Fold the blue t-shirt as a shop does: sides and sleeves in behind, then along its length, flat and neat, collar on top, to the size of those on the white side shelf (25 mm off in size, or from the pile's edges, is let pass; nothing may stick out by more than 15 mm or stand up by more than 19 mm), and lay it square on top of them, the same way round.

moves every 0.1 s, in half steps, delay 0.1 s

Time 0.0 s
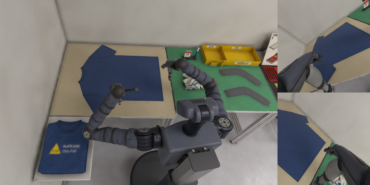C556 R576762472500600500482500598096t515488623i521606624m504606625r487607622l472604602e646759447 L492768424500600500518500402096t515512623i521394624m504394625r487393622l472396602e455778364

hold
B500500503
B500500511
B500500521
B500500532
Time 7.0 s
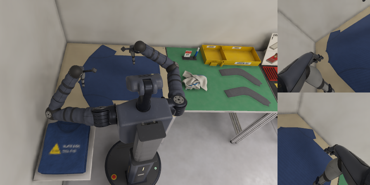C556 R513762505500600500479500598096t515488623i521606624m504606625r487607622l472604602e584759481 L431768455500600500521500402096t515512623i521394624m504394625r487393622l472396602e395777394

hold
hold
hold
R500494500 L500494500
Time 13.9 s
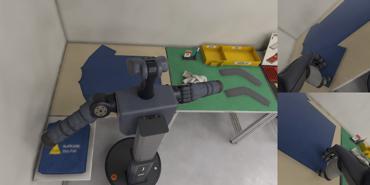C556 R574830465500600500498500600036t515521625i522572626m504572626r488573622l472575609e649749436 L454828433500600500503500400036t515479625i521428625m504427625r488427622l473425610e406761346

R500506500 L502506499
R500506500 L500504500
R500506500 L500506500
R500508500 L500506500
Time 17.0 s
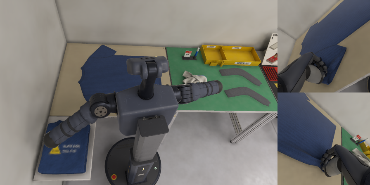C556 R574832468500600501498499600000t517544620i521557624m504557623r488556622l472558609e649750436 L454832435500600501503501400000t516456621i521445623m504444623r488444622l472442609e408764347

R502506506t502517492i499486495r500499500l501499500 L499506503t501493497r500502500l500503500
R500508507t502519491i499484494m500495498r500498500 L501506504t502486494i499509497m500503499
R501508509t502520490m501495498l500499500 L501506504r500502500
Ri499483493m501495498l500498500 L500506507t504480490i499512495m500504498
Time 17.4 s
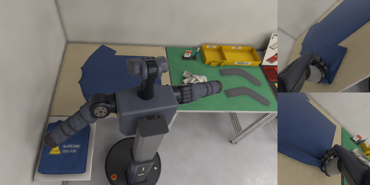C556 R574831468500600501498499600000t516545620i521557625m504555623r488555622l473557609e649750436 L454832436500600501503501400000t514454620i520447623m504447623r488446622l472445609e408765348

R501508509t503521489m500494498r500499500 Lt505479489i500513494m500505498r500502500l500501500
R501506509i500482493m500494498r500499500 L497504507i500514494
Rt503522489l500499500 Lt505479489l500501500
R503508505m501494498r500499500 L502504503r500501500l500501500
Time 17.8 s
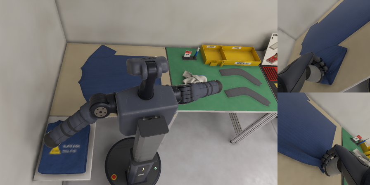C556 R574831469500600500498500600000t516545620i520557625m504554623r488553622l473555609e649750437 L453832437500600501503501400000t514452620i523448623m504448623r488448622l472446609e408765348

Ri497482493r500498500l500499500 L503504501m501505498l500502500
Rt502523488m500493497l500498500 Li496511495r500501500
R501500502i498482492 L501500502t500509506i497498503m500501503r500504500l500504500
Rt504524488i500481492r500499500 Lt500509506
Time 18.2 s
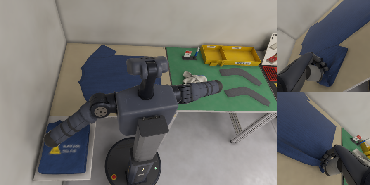C556 R574831469499600501498499600000t515545620i520556625m504553624r488552622l472554609e649750437 L453832437500600501503501400000t515448618i524451623m505448623r488449622l472448609e408766348

R504504502500500500500m501493497r500499500l500499500 Lt501506505i498501502m500502502
Lt502502502i499504499m500504500l501501500
R501502502i499480491m501492496r500499500l500499500 L497506499t502501502i499504499m500503500
Lt503490495i498510496m500505497
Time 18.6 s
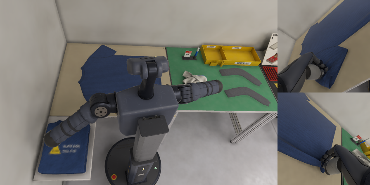C556 R574831469499600501497499600000t515547621i520557626m504554624r488550622l472552609e649750437 L454831437500600501503501400000t513452623i522449626m504449626r488453622l472451609e408765348

Rt505523488 Lt505477488i497517492m501508495
Ri502479491 Lt506468483i497523489m502513494
Lm502513494
Rm501491496r500499500 Lt506471484
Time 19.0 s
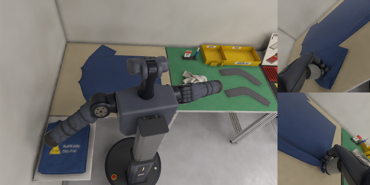C556 R574831469499600500498499600000t513548620i518557626m503554625r488550622l472552609e649750436 L454831437500600501503501400000t513449622i523452625m503450625r488453622l473451609e408765348

Ri501478491l500499500 Lt506472484
hold
Rt505523487m501490495
Rr500499500
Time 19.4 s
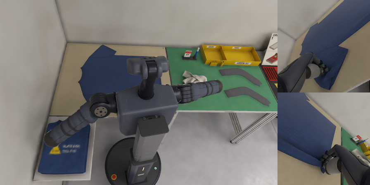C556 R574831469500600501498499600000t515548621i523556626m504554625r488549622l472551609e649750436 L454831437500600501503501400000t513447622i522451625m502451625r488453622l473451609e408765348

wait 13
Rt504524487 L499504498
L499494498
Rl500499500 L497484499m503511495
L494476499t505483491i498513494m503507496r499496500l499496501
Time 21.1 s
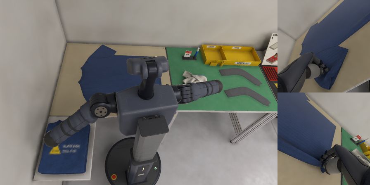C556 R574831469500600501498499600000t515548621i524555626m503554625r488548622l472551609e649750436 L454830437500600501503501400000t513446622i522451625m502451626r488453622l473451609e407765348

Ri496479491 L495472496503500501500t503497498i499506497m501503497r500497500l500497500
L494478495504500499500t502513501i499492500m500495498r500488500l499489500
Rm501490496 L491488494504500499500t501512503i500495501m500498500r500497500l500495500
L491498494t501519503i499491500m500491500r500492500l500492500
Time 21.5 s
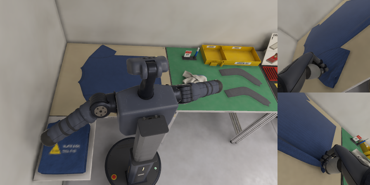C556 R574831469499600500498499600000t514548621i521556626m503554625r488548622l472550609e649750437 L452825436500600502503502400000t514447621i522450625m503449625r488448622l472447609e405760348

Ri499478490m502490495 L495504496t502523504i500485501m500488501r500492499l500490500
Rm502490495r500499500 L497508499t502530504i499477501m500479502r500480500l500479500
L499514498t502531503i500478501m501480501r500483501
L500514500i499486500m501484500l500487500
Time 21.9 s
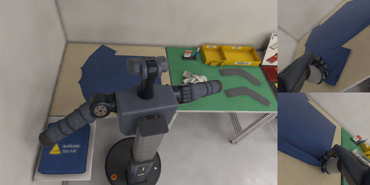C556 R574831469500600501498499600000t514548621i522555626m503554625r488548622l472550609e649750437 L451826435500600503503503400017t515468624i522435625m503436626r487435621l472432610e404758347

L500512500r500492500l501494500
hold
Li500499500
L501500502
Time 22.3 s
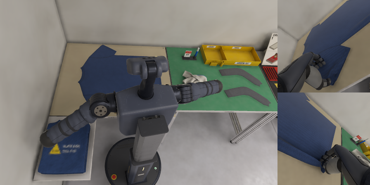C556 R574831469500600501498499600000t514548621i522555626m503554625r488547622l472550609e649750436 L451828435500600503503503400049t515485624i521421625m504420626r487421622l472418610e405760346

hold
L500502500
L500506500
L500512500
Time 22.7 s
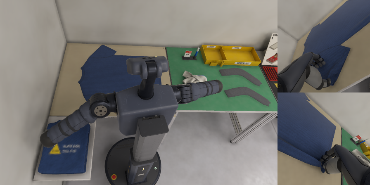C556 R574831469500600501498499600000t514548621i522555626m503554625r488547622l472550609e649750436 L451828435500600503503503400050t515486624i521421625m504420626r487420622l473418610e405760346

L501514502
L501512502
L500510500
L500508500
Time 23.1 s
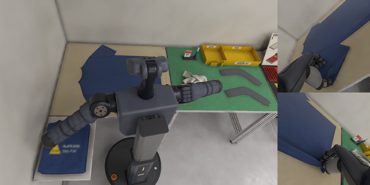C556 R574831469500600501498499600000t514548621i522555626m503554625r488547622l472550609e649750436 L451831435500600503503503400050t515486624i521421625m504420626r487420622l473418610e406762346

hold
hold
hold
L498506501
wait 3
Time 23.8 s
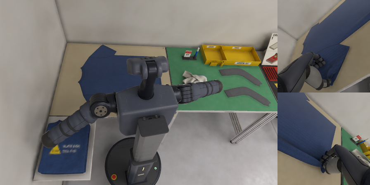C556 R574831469500600501498499600000t514548621i522555626m503554625r488547622l472550609e649750437 L451831435500600503503503400050t515486624i521421625m504420626r487420622l473418610e406762346

Lt501498500m500501499r500504500l500502500
Lt501492500i500504500m500502500r500507500l500506500
L499504503t501485498i500507499m500504499r500506500
L499506506t502474495i500513498m500507499
Lt503467490i499517496m500511497r500503500l500504500
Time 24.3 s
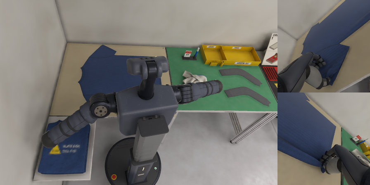C556 R574831469500600501498499600000t514548621i522555626m503554625r488547622l472550609e649750437 L451831436500600503503503400038t515478624i521426625m504423625r487426622l473424610e406762346

L499502503t502478493i499513497m500509498r500505500l500505500
L499502503t500495500i500505500m500507500r500507500l500507500
L501504504t499508505i500499502r500507500l500507500
L501504504t499510505r500505500
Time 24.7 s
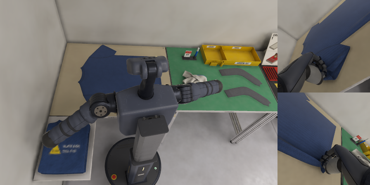C556 R574831469500600501498499600000t514548621i522555626m503554625r488547622l472550609e649750436 L451832437500600503503503400003t517455618i520440623m504434623r487432622l472430610e407763346

L499506503t499510503i500496501m500499501r500501500l500501500
L499506503500500500500t499511503i501493502m500498502r500498500l500498500
L499506503t499514503i501491502m500496502r500496500l500496499
L499506503500500500500t499512503i501494502m500498502r500498500l500498499
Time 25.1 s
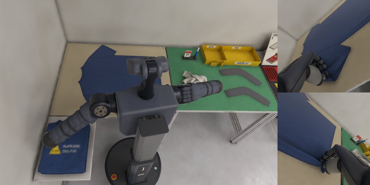C556 R574831469500600501498499600000t514548621i522555626m503554625r488547622l472550609e649750436 L451832437500600504503504400012t516463621i521438624m504435624r487434622l472432610e407763347

L499508503t499512503i500495501
L499508503500500500500t499508503i500499501m500500501r500502500l500502500
L498508501t500499501i500501500r500506500l500506500
L498508501500500500500t501490498i500506499m500503499
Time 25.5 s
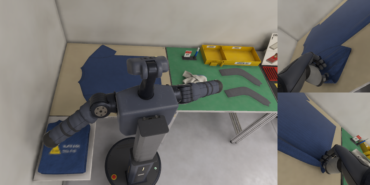C556 R574831469499600501498499600000t514548621i522555626m503554625r488547622l472550609e649750436 L451831438500600505503505400019t515468623i521434625m504434625r487433622l472431609e407764347

L498508501501500502500t502480493i499512497m500506498r500504500l500504500
L498508504t503473489i499515495m500508497r500502500l500502500
L499504506t503479490i500512496m500508498r500502500l500502500
L499504503502500499500t502483492i500511496m500506498r500503500l500503500
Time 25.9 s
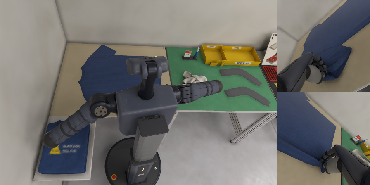C556 R574831469500600501498499600000t514548621i522555626m503554625r488547622l472550609e649750436 L451832439500600506503506400000t516454620i520441623m504440623r487439622l472437609e407764347

L499504503t502483492i500512496m500505499r500503500
L499504503i499512496m500504499r500503500l500503500
L501506504501500502500t502487494i499513496m500504499r500503500l500503500
L501506504t502486493i499513495m501505499r500503500l501503500
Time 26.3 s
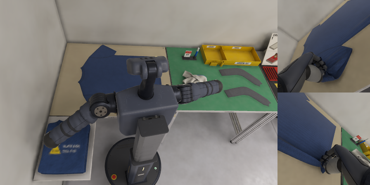C556 R574831469500600501498499600000t514548621i522555626m503554625r488547622l472550609e649750436 L451832439500600507503507400000t517449618i521443624m504444623r487442622l472440609e408764347

L501506504t502485492i499513495r500503500l501503500
L501506504502500499500t503484492i499514495m500505499
L499506506t503483491i499514494m500505498l500502500
Li499515494m500506498r500501500
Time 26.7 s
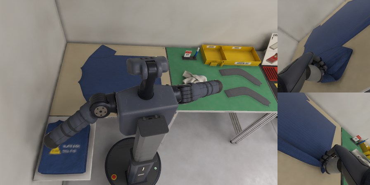C556 R574831469500600501498499600000t514548621i522555626m503554625r488547622l472550609e649750437 L451832440500600508503508400000t516449619i521444624m504446623r487446622l473444609e408765346

Lt503482490r500502500l500501500
hold
Ll500501500
Li498515494
hold
Lt504481490
L499506503m501506497
Lr500501500l500501500
Li499516493m501507497
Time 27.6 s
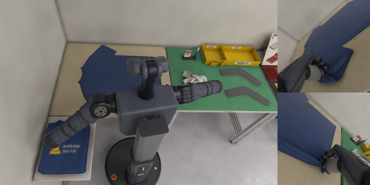C556 R574831469500600501498499600000t514548621i522555626m503554625r488547622l472550609e649750436 L451831440500600509503509400000t515449619i521445625m504446624r487448622l472446609e408765347

L498506501501500502500t504480489m500507497
Li498516493
R500500500 L501494502m500507497r500501500l500501500
R501490502 L502472503
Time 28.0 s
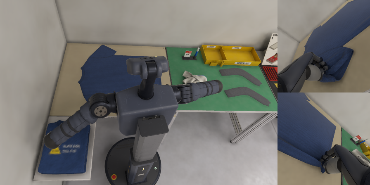C556 R574831469500600501498499600000t514548621i522555626m503554625r488547622l472550609e649750436 L451831441500600509503509400000t516448619i524445625m504447624r487449622l472447609e408765346

R501482504 L501452509
R501478504 L499446513
R499478506 L500448517i496517493
R501478509 L500450522
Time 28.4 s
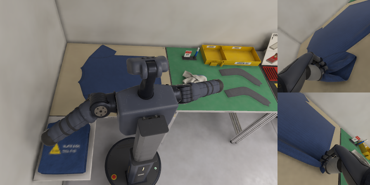C556 R574827470500600500498500600000t514548621i522555626m503554625r488547622l472550609e650748436 L451821443500600509503509400000t515447619i523445625m504447624r487449622l472447609e405762348

R501480512 L500450529i498518492m501507497
R499480513 L499452534t504481489
R499482516 L500458539
R500482517 L500460542i494513494
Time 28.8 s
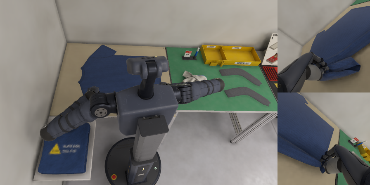C556 R574822473500600500498500600000t514548621i522555626m503554625r488547622l472550609e650746437 L451811449499600509503509400000t516446619i526451623m504447624r487449622l472447609e402761355

R501484519 L499462547i494508496r500501500l500501500
R501484519 L498464550t503489493i496508496m500505498
R500486522 L499468554i499510495
R499504496 L499508488
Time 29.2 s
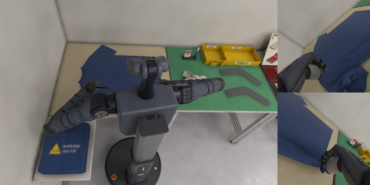C556 R574819477500600500498500600000t514548621i522555626m503554625r488547622l472550609e650744437 L450802460500600509503509400000t513440616i520452622m503450623r487450622l472448609e403765365

Lr500499500l500499500
Li497508496
hold
hold
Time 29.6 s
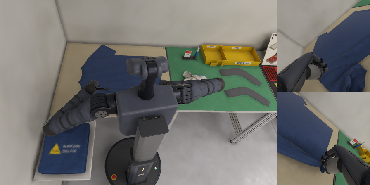C556 R574819475500600501498499600000t514548621i522555626m503554625r488547622l472550609e650745437 L450804457500600509503509400000t515440616i522453622m504450623r487450622l472448609e402765364

Li498509496
hold
hold
hold
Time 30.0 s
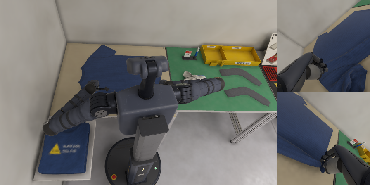C556 R574820476500600500498500600000t514548621i522555626m503554625r488547622l472550609e650745437 L450804457500600509503509400000t514440616i522453622m504450623r487449622l472447609e402765364

hold
L501500502
hold
hold
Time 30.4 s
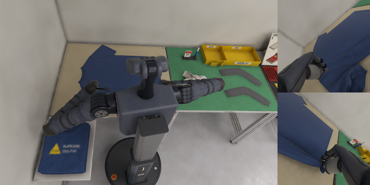C556 R574820476500600500498500600000t514548621i522555626m503554625r488547622l472550609e650745437 L450804457500600509503509400000t514440616i522453622m504450623r487449622l472447609e402765364

hold
hold
hold
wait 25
L502506492t504490494
